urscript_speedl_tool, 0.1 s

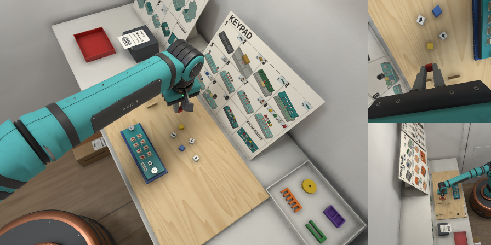R 28 639 409, 0 100 0, -89 0 -45, 17. Camera 721, 6 87 48, 100 -7 0

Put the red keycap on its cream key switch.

speedl(in_tool([0.027, 0.219, 0.001, 0.01, -0.01, -0.08]), a=5)
rq_move(254)
